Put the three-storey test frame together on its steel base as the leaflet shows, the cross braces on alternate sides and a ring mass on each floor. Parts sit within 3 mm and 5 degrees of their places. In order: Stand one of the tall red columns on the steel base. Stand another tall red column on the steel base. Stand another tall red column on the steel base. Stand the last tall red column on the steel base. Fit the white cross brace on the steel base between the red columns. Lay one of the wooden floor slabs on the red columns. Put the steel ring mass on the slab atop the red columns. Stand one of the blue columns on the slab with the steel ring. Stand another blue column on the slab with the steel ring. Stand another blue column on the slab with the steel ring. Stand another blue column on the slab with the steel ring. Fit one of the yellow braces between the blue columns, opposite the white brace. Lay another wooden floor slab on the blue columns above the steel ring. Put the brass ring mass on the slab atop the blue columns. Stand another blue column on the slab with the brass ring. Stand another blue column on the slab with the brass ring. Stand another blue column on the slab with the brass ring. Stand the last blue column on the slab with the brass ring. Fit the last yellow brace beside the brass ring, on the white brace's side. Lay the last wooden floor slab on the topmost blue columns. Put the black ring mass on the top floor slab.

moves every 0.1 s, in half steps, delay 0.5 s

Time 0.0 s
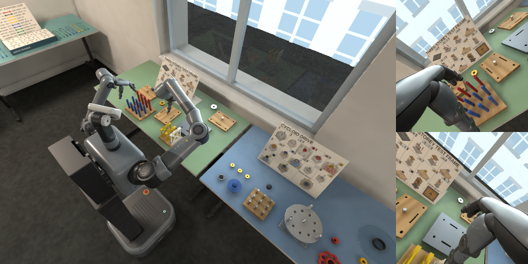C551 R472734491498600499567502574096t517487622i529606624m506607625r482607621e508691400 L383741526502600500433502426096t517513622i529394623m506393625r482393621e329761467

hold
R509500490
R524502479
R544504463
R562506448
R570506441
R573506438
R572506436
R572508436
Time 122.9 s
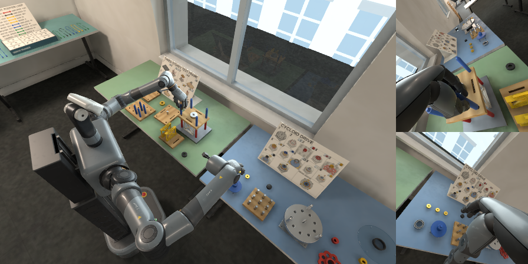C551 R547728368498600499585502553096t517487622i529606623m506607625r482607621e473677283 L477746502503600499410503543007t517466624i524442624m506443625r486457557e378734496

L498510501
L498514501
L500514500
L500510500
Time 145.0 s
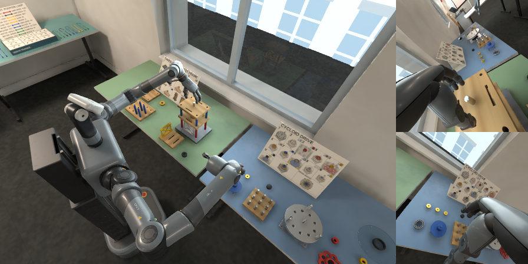C551 R547728368498600500585502553096t517487622i529606623m506607625r482607621e473677283 L495725502510600500413509549072t517497624i528409625m506409625r487460566e398721496

L441550566499476503500
L439552567499476504500
L437552567499476504500
L437552567499476503500
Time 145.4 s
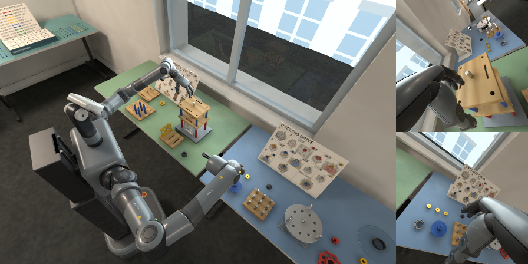C551 R547728368498600499585502553096t517487622i529606623m506607625r482607621e473677283 L481730517508600501405508532072t516497624i528409625m506409625r487460566e385723499

L438556565499476503500
L439558562499478503500
L443558561499478503500
L444560558499478503500e467508491
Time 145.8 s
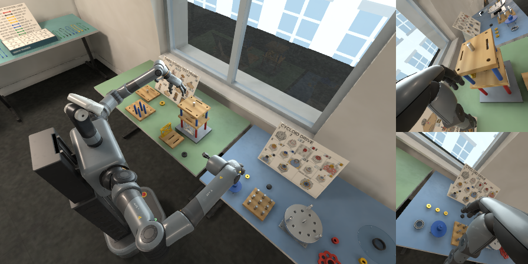C551 R547728368498600500585502553096t517487622i529606623m506607625r482607621e473677283 L468741531506600501401506514072t517497624i528409625m506409625r487460566e372727499

L444562556499478503500e469506492
L446566556499478503500
L448572557499480503500
L453576551499482503500
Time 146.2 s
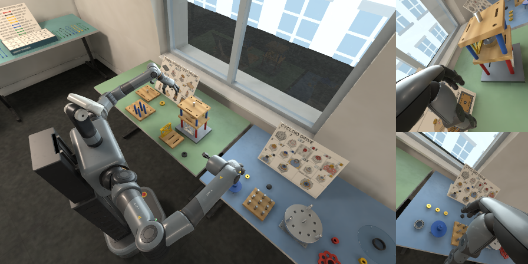C551 R547728368498600500585502553096t517487622i529606623m506607625r482607621e473677283 L454753545504600500400504496072t517497624i528409625m506409625r487460566e362730497

L457580545500484500500
L464586536500486500500
L473586525501490502500
L486572514501494502500
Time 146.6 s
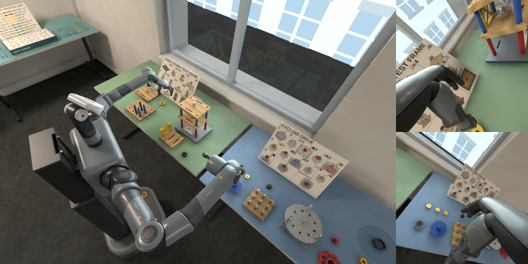C551 R547728368498600500585502553096t517487622i529606623m506607625r482607621e473677283 L442767558503600499402503479072t517497624i528409625m506409625r487460566e356732495

L494552506
L496528501
hold
hold
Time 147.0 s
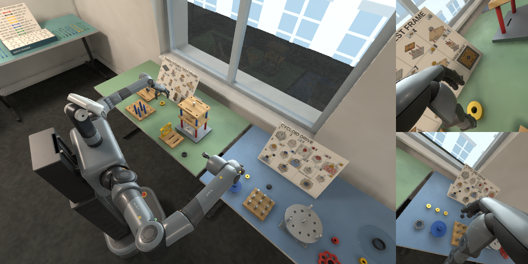C551 R547728368498600499585502553096t517487622i529606623m506607625r482607621e473677283 L433786567502600498405502468072t517497624i528409625m506409625r487460566e356736493

hold
L502512499t500498500i500501500m500503500
L504524499502500499500t500496500i500504500m500505500
L504522499m500505500
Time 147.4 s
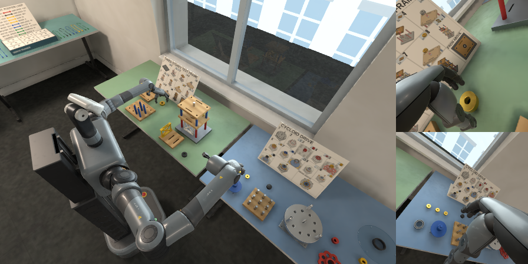C551 R547728368498600499585502553096t517487622i529606623m506607625r482607621e473677283 L432795568502600499406501467072t517497624i528409625m506409625r487460566e358740491

L502514499t500496500i500504500m500505500
Lt500496500i500504500m500505500
Li500504500m500505500
Lt500497500i500504500m500505500
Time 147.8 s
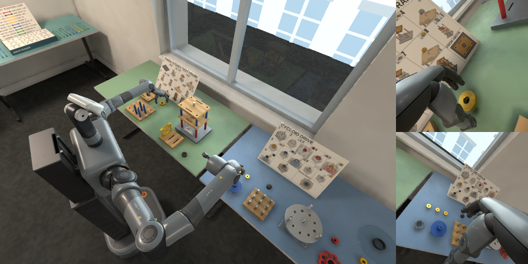C551 R547728368498600499585502553096t517487622i529606623m506607625r482607621e473677283 L432797568502600499406501467070t517497624i528409625m506410625r487460566e358740491

Lt500496500i500504500m500505500
Li500504500m500505500
Lt500496500i500504500m500505500
Lt500496500i500505500m500505500
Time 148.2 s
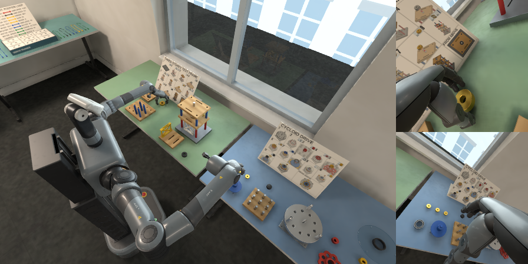C551 R547728368498600499585502553096t517487622i529606623m506607625r482607621e473677283 L432800568502600499406502467060t517492624i527414625m506416625r487460566e359741491

Lt500496500i500505500m500505500
Lt500496500i499506500m500505500
Lt500496500i499506500m500499500
Lt500500499i499506500m500499500
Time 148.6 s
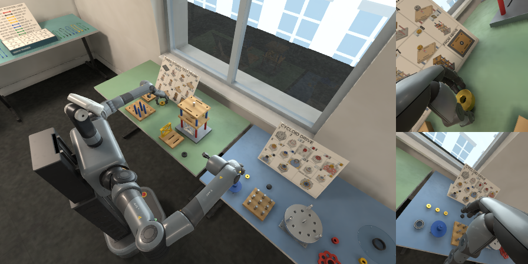C551 R547728368498600499585502553096t517487622i529606623m506607625r482607621e473677283 L432800568502600500406502467051t517488624i527419625m506422625r487460566e359741491

Lt500499500i500502500m500502500
Lt501489498i500506498m500507498r500500499
L497490499t501479497i499509498m500511497r500500497
L499476498
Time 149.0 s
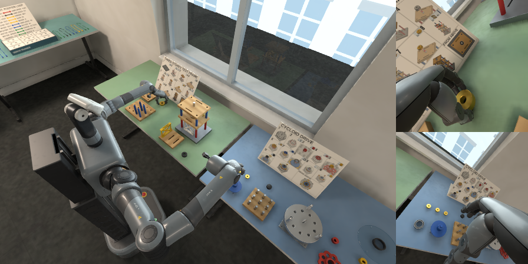C551 R547728368498600499585502553096t517487622i529606623m506607625r482607621e473677283 L432800568502600500406502467042t517485624i526425625m506426625r487460566e359741491

L506454494t502480496i499509498r500500497
L514434484t502480496i499510498m500510497r500500497
L530420470t503477495i499511497m500511496
L542416457t503475494i499512497m500512496r500500497
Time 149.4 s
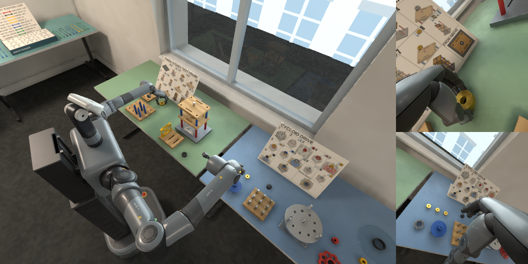C551 R547728368498600499585502553096t517487622i529606623m506607625r482607621e473677283 L432800568502600499406502467040t517484623i526428625m506427625r487460566e359741491

L546422451498500501500t503474494i499513497m500513496r500500497
L541436455
L525464474r500499498
L508488493
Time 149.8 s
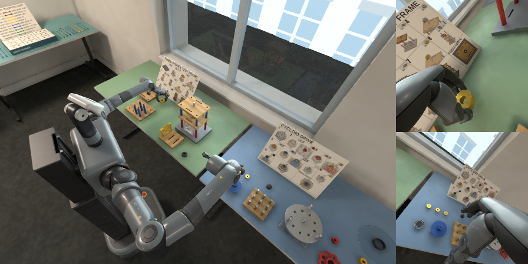C551 R547728368498600499585502553096t517487622i529606623m506607625r482607621e473677283 L434789565502600500406502467038t516482623i526428625m506428624r487460562e356739491

hold
Lr500499499
L503496497
L517480483
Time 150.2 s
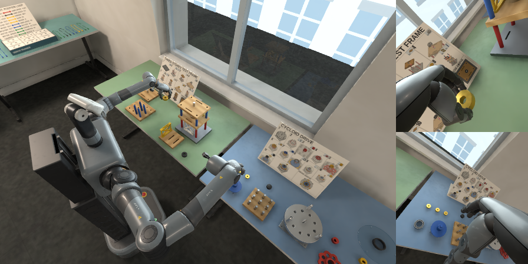C551 R547728368498600499585502553096t517487622i529606623m506607625r482607621e473677283 L444774556502600499406501467038t516482624i526428625m506428624r487460559e355737492

L535462466m500512496r500499499
L546446451
L556438442
L559432440
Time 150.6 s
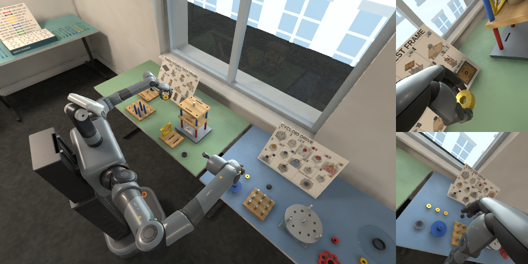C551 R547728368498600499585502553096t517487622i529606623m506607625r482607621e473677283 L444773556502600499406501467038t516482624i526428625m506428624r487458558e355736493

L560432442
L560430442
L561430444
L557432446
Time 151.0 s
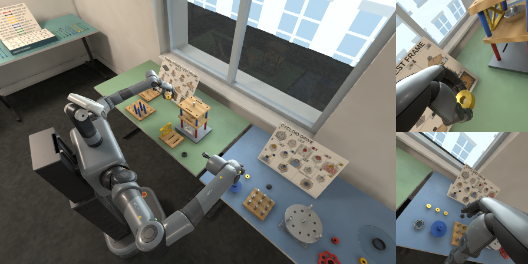C551 R547728368498600499585502553096t517487622i529606623m506607625r482607621e473677283 L452765547502600499406501467038t516482624i526428625m506428624r486457557e357736493

L556436442499502498500
L557438439
L559440439
L561440440
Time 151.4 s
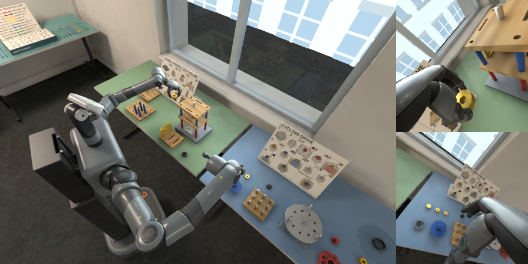C551 R547728368498600499585502553096t517487622i529606623m506607625r482607621e473677283 L465750535502600499406501466038t516482624i526428625m506428624r486457557e365733496

L563442439
L565442438
L562450437
L557474441
